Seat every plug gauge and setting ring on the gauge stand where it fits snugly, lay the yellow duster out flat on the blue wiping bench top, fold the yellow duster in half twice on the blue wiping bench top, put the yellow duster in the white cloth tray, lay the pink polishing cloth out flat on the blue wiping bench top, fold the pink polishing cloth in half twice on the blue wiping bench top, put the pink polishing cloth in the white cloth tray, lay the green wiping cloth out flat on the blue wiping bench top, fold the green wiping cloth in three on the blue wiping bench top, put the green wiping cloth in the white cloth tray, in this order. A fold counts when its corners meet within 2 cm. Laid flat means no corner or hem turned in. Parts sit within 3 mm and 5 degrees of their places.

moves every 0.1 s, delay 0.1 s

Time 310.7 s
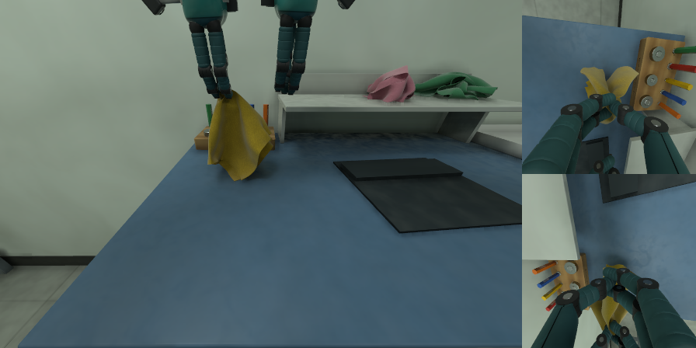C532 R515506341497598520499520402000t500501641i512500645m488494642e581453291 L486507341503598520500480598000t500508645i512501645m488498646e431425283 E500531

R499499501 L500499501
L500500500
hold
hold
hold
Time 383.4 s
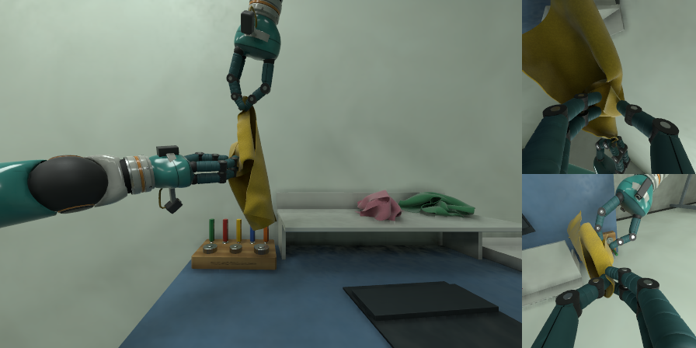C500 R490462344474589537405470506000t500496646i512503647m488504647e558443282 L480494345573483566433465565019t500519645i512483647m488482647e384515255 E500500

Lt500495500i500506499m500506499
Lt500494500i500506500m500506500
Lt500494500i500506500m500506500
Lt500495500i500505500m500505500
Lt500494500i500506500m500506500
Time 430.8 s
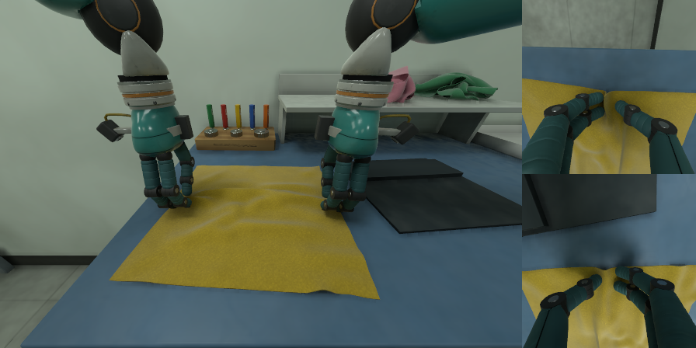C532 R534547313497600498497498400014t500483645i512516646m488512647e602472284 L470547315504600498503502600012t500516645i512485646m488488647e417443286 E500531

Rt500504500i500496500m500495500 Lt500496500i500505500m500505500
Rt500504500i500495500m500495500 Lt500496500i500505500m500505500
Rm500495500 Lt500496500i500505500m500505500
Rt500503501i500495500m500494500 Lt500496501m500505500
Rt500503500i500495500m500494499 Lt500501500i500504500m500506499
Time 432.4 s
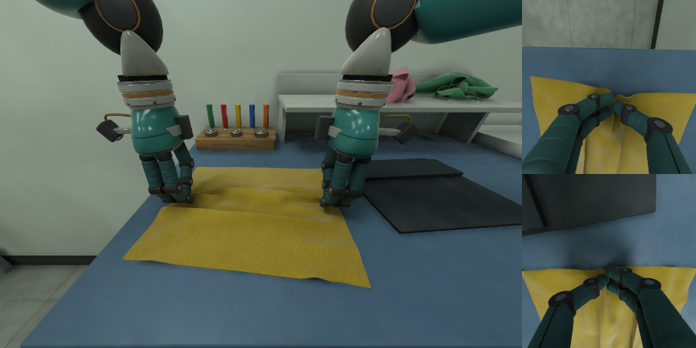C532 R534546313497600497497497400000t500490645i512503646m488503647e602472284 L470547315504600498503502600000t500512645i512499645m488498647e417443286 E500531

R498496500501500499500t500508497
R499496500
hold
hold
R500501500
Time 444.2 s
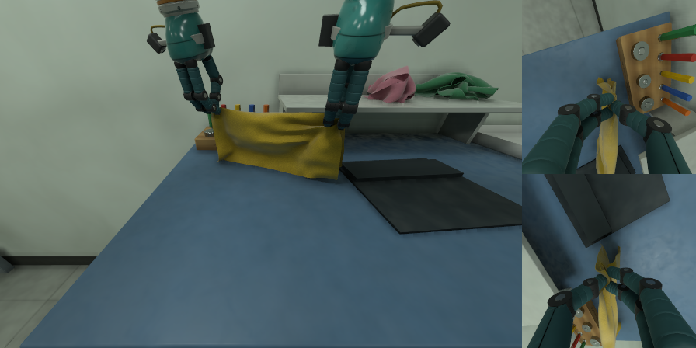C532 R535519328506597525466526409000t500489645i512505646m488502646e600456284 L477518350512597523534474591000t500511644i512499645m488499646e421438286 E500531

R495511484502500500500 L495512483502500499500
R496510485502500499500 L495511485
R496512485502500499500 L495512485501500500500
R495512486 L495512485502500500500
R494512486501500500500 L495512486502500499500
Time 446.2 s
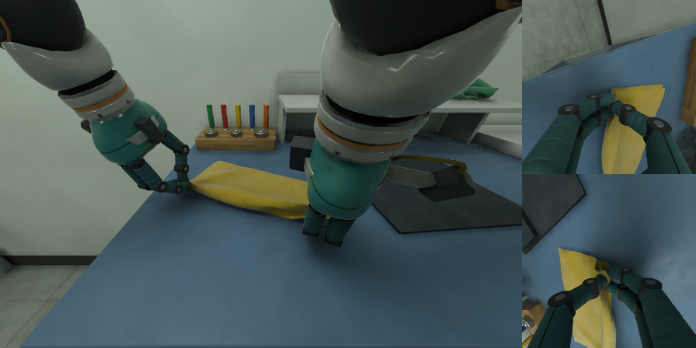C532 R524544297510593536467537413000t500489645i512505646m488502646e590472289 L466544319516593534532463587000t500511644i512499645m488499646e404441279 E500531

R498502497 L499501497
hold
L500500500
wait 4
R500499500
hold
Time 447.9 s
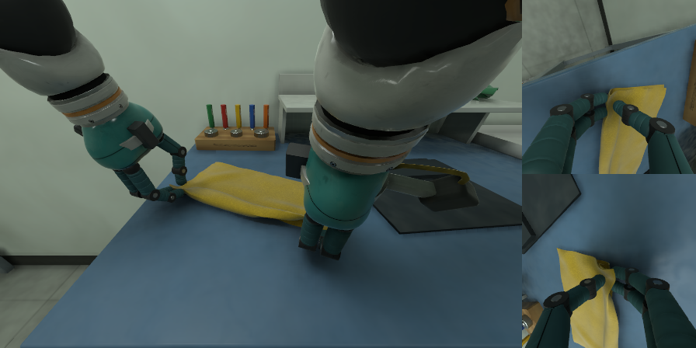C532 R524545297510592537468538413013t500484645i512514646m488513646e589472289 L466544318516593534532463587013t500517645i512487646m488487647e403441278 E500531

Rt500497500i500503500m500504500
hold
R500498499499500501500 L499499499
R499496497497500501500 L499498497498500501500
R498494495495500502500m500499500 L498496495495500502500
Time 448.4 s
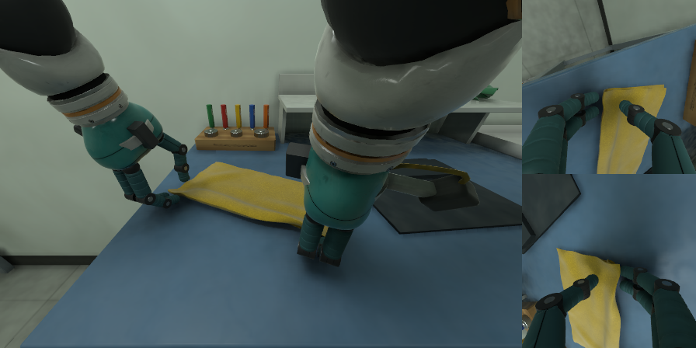C532 R524544297510593536467537413029t500477645i512522647m488523647e589472289 L466544318516593534532463587028t500523646i512478646m488478647e403441278 E500531

R498494493492500503500 L497494493492500503500
R499493494491500503500 L497492494491500503500e509485500
R500491497492500503500 L498490497492500503500
R500488499494500502500 L500489499494500502500
R500486500496500502500 L501487501495500502500
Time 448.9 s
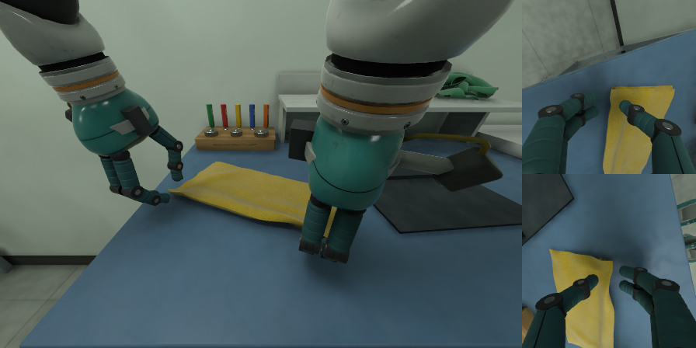C532 R523540293505597523466523409029t500476645i512522647m488522647e593469288 L464540315511597520534477591028t500523646i512478646m488478647e406434278 E500531

R500487500496500502500 L501488501496500502500
R501488501496500501500 L501488501496500501500
R501488502497500501500e504489498 L501488502497500501500
R500489503497500501500 L501489502497500502500
R500489503496500501500 L501489502496500502500
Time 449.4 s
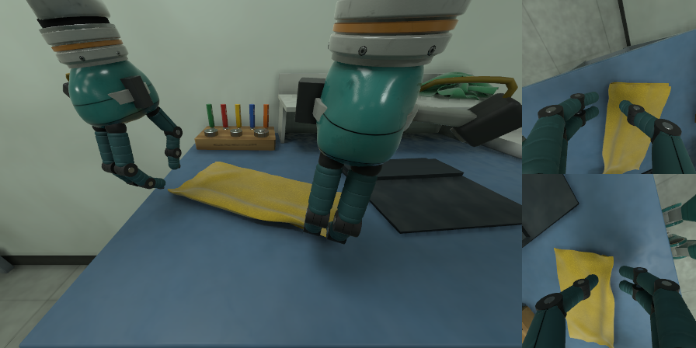C532 R523533294502599516465516408029t500476645i512522647m488522647e596464287 L465533316509599514535484592028t500523646i512478646m488478647e407431277 E500531

R501489502496500502500 L500489502496500501500
R501488502497500502500 L500489503497500501500
R500489502497500501500 L500490502497500501500
R500493502 L500494501
L500497501
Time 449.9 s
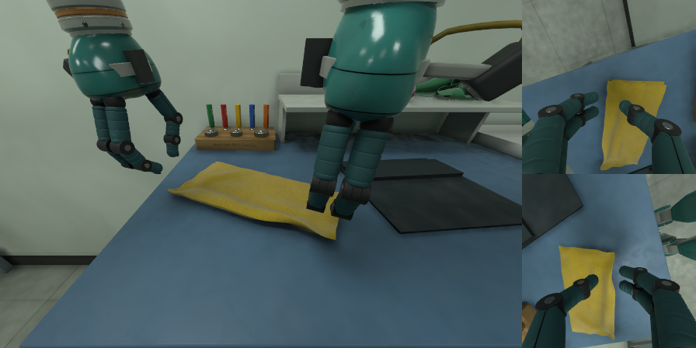C532 R523527295500600510465509407029t500476645i512522647m488522647e598461286 L465528316507600507535491593028t500523646i512478646m488478647e408431277 E500531

hold
hold
hold
R500500503500497500500t500492500i500508500m500509500 L501500499499497500500t500508500i500492500m500492500
R499500508499494500500t500486500i500515500m500515500 L503500497499494500500t500515500i500485500m500485500
R499499514499490500500t500487500 L505500495499490500500e506494500
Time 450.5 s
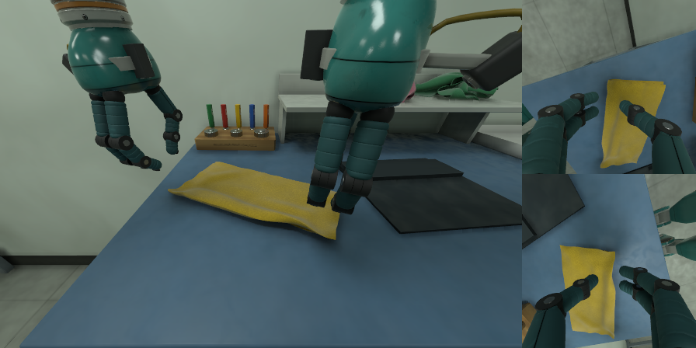C532 R523527295500600510467509406031t500475646i512524647m488523647e598461286 L465527316506600507533491594031t500525646i512476647m488477647e408430277 E500531

R499498519499487501500 L506500493499487499500
R499498521499485501500 L508499491499485499500
R499500520499485501500i500501500 L508501490499485500500i500499500
R499500521499484501500 L508499491499485499500
R499500521499484501500 L508499491499484499500
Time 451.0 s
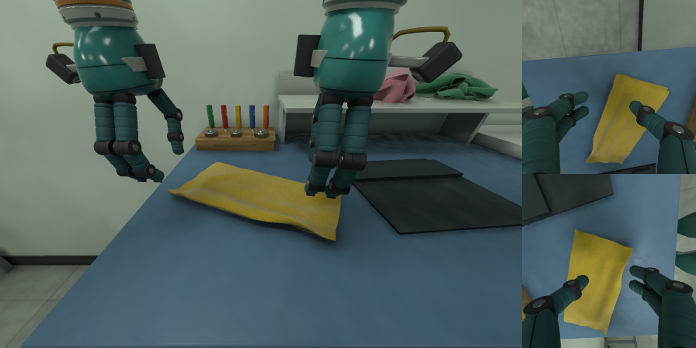C532 R522527306496600507492506400057t500462645i512537647m488536647e597462286 L469528312506600507508493599057t500538646i512463646m488464647e412427277 E500531

R498500520499485501500 L507500490499484499500
R498500520499485501500 L507500491499485499500
R498500520500485500500 L507500492499485499500e509493501
R498500519500485500500 L508500493498485499500
R497501518499484501500 L509501494498485499500
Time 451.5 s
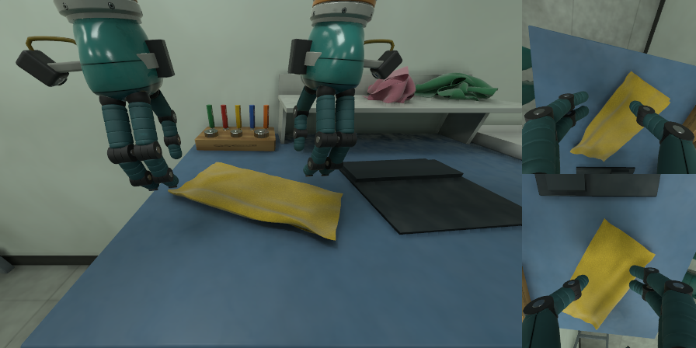C532 R521527317494600503521504402057t500462645i512537647m488536647e594464288 L473527307506600507478495598057t500538646i512463646m488464647e416424278 E500531

R495501517499484501500 L510501495499485499500
R493505514499485500500 L511505496499485499500
R492507512499485500500 L512507498499485499500
R491507510499484500500 L514507501500484499500
R489507508499484500500 L515507502500484499500
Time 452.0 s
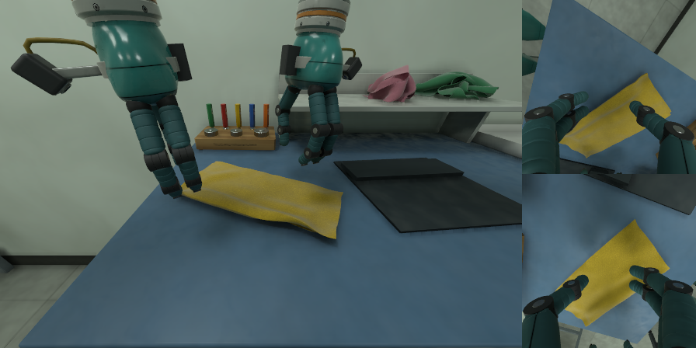C532 R515529318493600499545502411057t500462645i512537647m488536647e586467284 L475530300506600506455497589057t500538646i512463646m488464647e418425274 E500531

R489508507499485499500 L514508504499485499500
R489509507499485499500 L513509505499485498500
R488509507499485500500 L514508505500485498500
R488508507499485500500 L515508504500485499500
R488508507499485500500 L515508503499485499500
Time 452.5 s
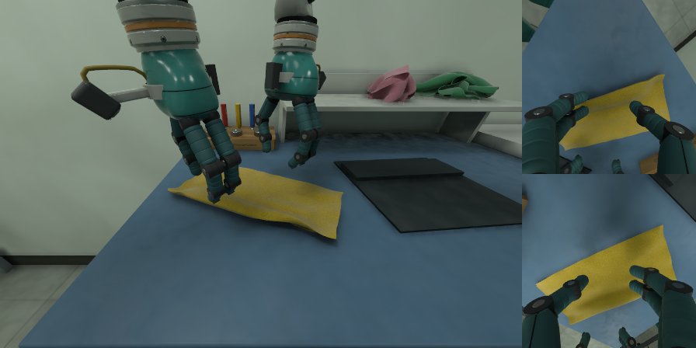C532 R509534322494600494569500427057t500462645i512537647m488536647e576470287 L482534302506600507431499572057t500538646i512463646m488464647e427426278 E500531

R489508507500485499500 L514508503499485498500
R489508507500485499500 L513508505500484498500e519502503
R489507506499485500500 L512508505500485499500
R492505505499488500500 L511505503500489499500
R495504503499493500500 L508504501500493499500
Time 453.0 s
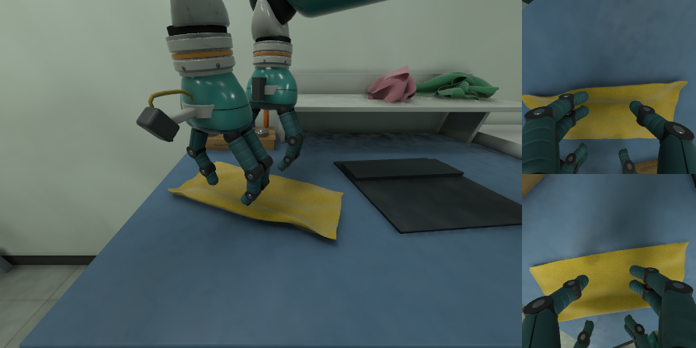C532 R507536331497600491587498450057t500462645i512537647m488536647e569471294 L493537310506600508413502549057t500538646i512463646m488464647e440426285 E500531

R497502502500497500500 L503501501500496500500
L501500500
hold
hold
hold
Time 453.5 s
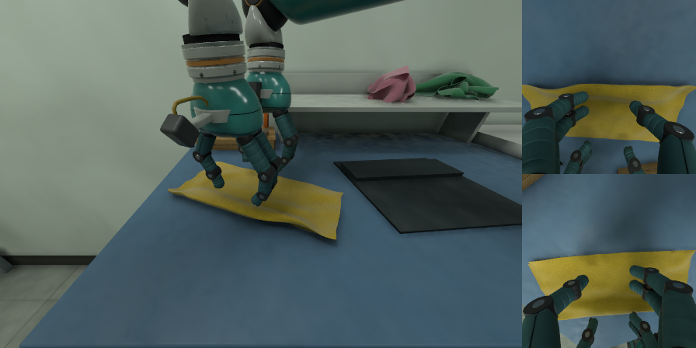C532 R505538332498600490590498456057t500462645i512537647m488536647e566472294 L495538310506600508410502543057t500538646i512463646m488464647e443427285 E500531

R500502499 L500502500
R500504499501500500500 L500504500
R501505498 L501506500499500500500
R501506497502500499500 L502507500498500500500
R501508498 L502508501
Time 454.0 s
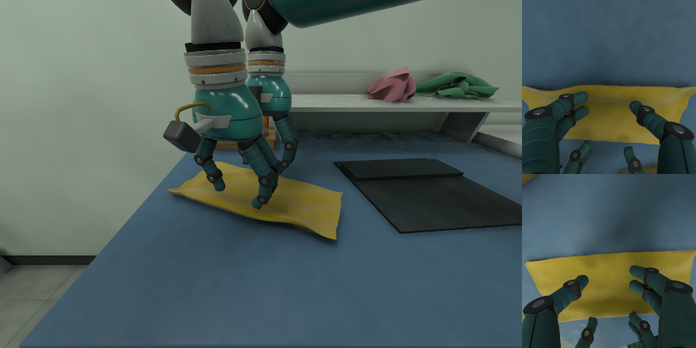C532 R505539332498600492590498456057t500462645i512537647m488536647e567472294 L496540310506600507410503543057t500538646i512463646m488464647e443428286 E500531

R500509498501500499500 L501508501499500501500
R500509498501500499500 L501508500
R500508498 L502507500499500500500
R500508499501500500500 L502507501
R500509500 L501508501
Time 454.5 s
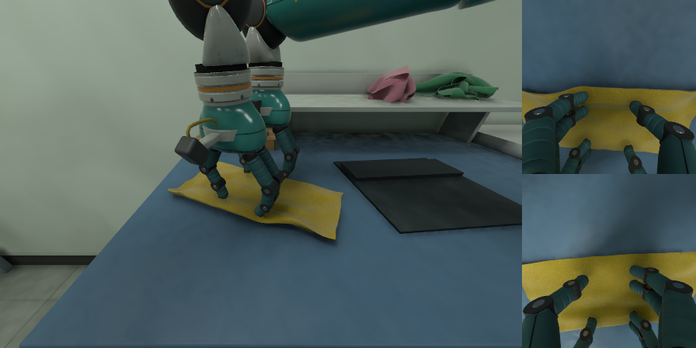C532 R506544331500600494590498456057t500462645i512537647m488536647e567475294 L497544310505600505410503543057t500538646i512463646m488464647e445433288 E500531

R500508500 L500508500
R500505500 L500506500
R500503500
hold
hold
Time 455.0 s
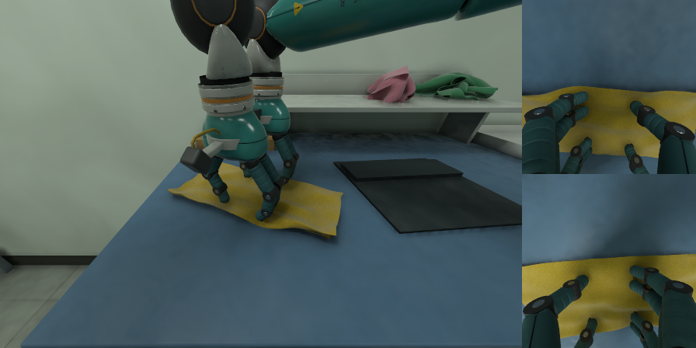C532 R506546331500600494590498456057t500462645i512537647m488536647e567476293 L497546310505600505410502543058t500539646i512463646m488464647e446434289 E500531

Lt500499500
L499502501
L499501501
Rt500499500 L499499501
L498498502
L498499502
L499501501
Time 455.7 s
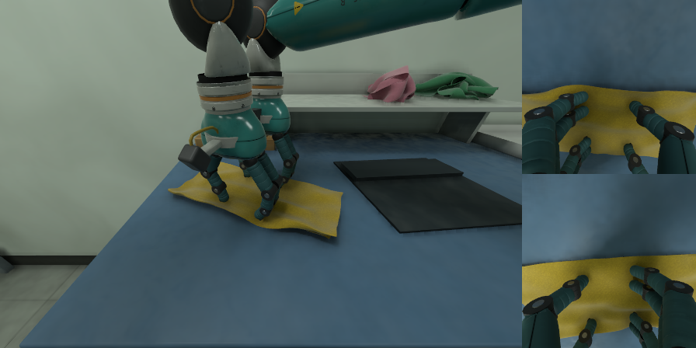C532 R506546331499600494590498456058t500462645i512537646m488536647e567476293 L496546311505600505410503543057t500538646i512463646m488464647e445434289 E500531

L500503500
L500504500t500501500
L500504500
Rt500499501
hold
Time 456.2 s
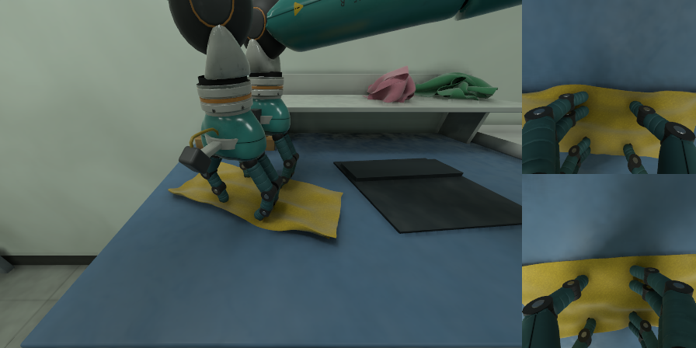C532 R506546331500600495590498456058t500462645i512537646m488536647e567476294 L496546311505600505410502543057t500538645i512463646m488464647e445434289 E500531

hold
Rt500505500i500495500m500495500 Lt500495500i500505500m500505500
hold
Rt500505500i500495500m500495500 Lm500505500
Rt500505500i500495500m500495500 L500504500t500495500i500505500m500505500
Rt500505500i500495500m500495500 Lm500505500
R500502500t500505500i500495500m500495500 Lt500496500i500505500m500505500
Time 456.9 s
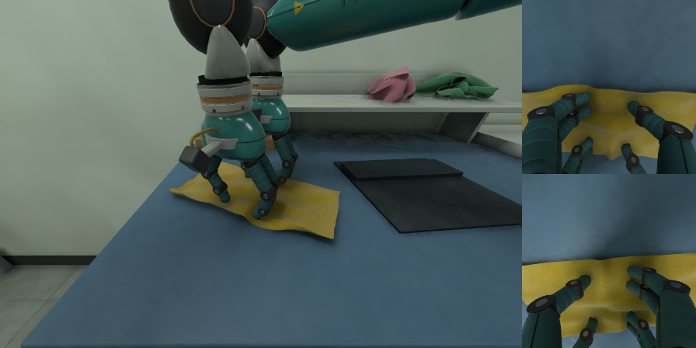C532 R506546331499600495590498456047t500467646i512532647m488530647e567476294 L496546311505600505410502543048t500534645i512468646m488470647e446434289 E500531

Rt500505500i500495500m500495500 Lt500496500m500505500
Rt500505500i500495500m500495500 Lt500496500i500504500m500505500
R500502500t500505500i500495500m500495500 Lt500496500i500504500m500505500
Rt500505500i500495500m500495500 L500504501t500496500i500504500m500505500
Rt500505500i500495500m500495500 Lt500496501i500504501m500505500
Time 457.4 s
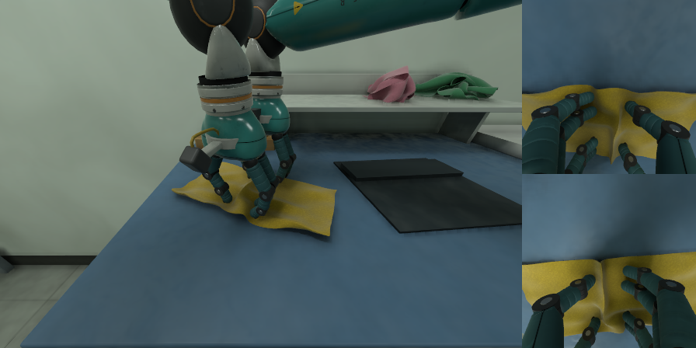C532 R505546331499600495590498456034t500473646i512526646m488523647e567476294 L496546311505600505410502543038t500530645i512472646m488477647e445434289 E500531

Rt500505500i500495500m500495500 L499504500t500496501i500504501m500505500
Rt500505500i500495500m500495500 Lt500496501i500504501m500505500
Rt500505500i500495500m500495500 Lt500495500i500505500m500505500
R500502499t500505500i500495500m500495500 Lt500495500i500505500m500505500
Rt500505500i500496500m500495500 Lt500495500i500505500m500505500
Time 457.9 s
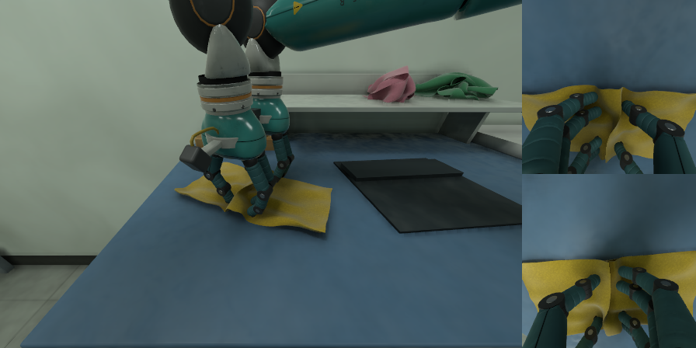C532 R505546331499600495590498456022t500480646i512520646m488517647e567476294 L496546311505600505410502543028t500525646i512477647m488483647e445434289 E500531

Rt500505500i500496500m500495500 Lt500495500i500505500m500505500
Rt500505500i500496500m500495500 L500505500t500495500i500505500m500506500
Rt500505500i500495500m500494500 Lt500496500i500504500m500506500
Rt500506499m500494499 Lt500496500i500504500m500506499
Rt500501499i500495500m500493499 L499505499t500496501i500504501m500506500
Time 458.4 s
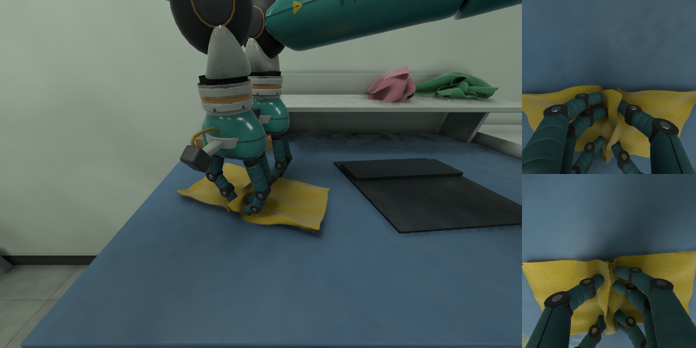C532 R505546331499600495590498456012t500485646i512515647m488511647e567476294 L496546311505600505410503543014t500519645i512484646m488490647e445434289 E500531

Ri500495500m500493499 Lt500496500i500504500m500505500
Ri500495500m500498499 Lt500496500i500504500m500505500
Ri500494500 Lt500495500i500504500m500505500
Rt500502500i500494500 Lt500499500i500504501
Ri500494499 Li500504501m500501500
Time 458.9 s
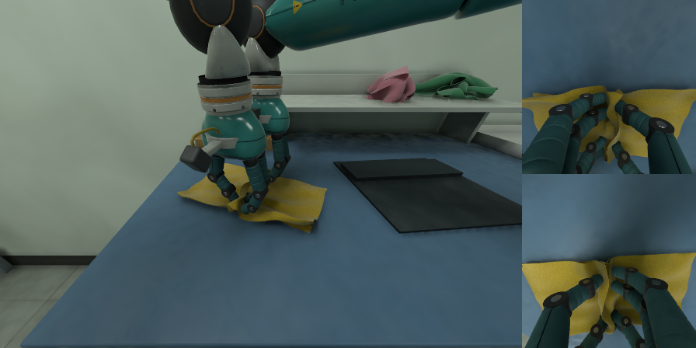C532 R505546331500600494590498456010t500483646i512511647m488509647e567476294 L496546311505600505410503543005t500515646i512489646m488496647e445434289 E500531

Ri500494500 Lt500500499i500505500
Rt500504498i500497499m500497499 Li500506499
Rt500507497i500495498m500495498 Li500505500
Rt500511496i500493497m500492497 Lt500499500i500505500
R501503501 Li500499500m500502499
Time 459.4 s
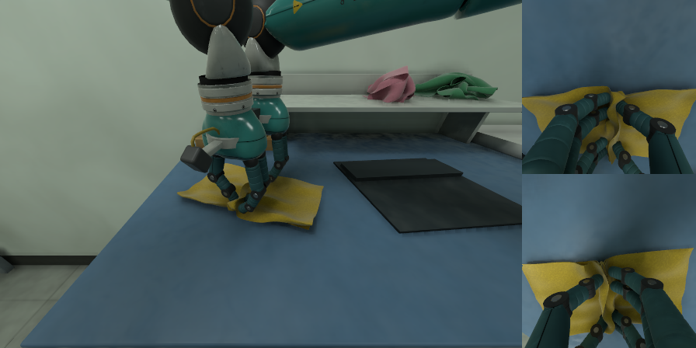C532 R505546331499600494590498456006t500484646i512507647m488508646e567476294 L497546311506600505410503543003t500517645i512495646m488496647e445434289 E500531

Lt500495499i500502499m500505498
Lt500492497i500504498m500507497
Lt500492497i500506498m500508497
Lt500492497
Li500505498
R501502500t500513495i500492496m500492497 L499504499t500488495i500508496m500510495
R501500500t500516493i500490495m500490496 L499502499t500486494i500510495m500512494
R501499500 L499501499t500485494
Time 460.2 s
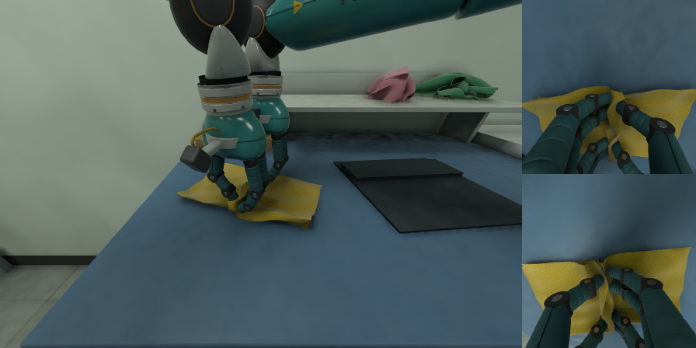C532 R505546331499600494590498456004t500485646i512505646m488506646e567476294 L496546311506600505410503543001t500516645i512496646m488498647e445434289 E500531

Ri500490495
hold
L499501500
hold
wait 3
R500498501 L500498499500500501500
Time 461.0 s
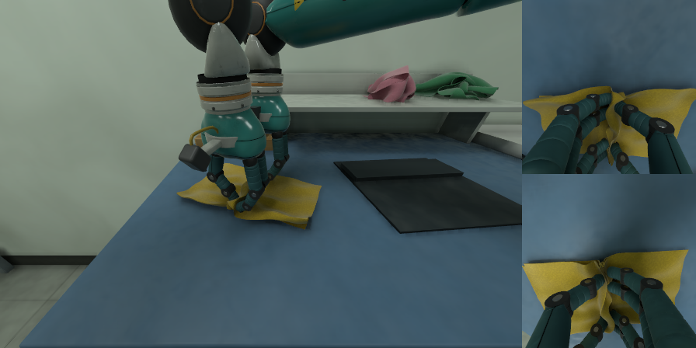C532 R505545330499600494590498456002t500486645i512505646m488505645e568475293 L496546311505600505410503543000t500514645i512497645m488498646e445434289 E500531

R499494501 L501494499
R499491501501500501500 L501490500
R499490500 L500489500500500501500
R499490500500500501500 L500489499
R499490500 L500489498500500501500
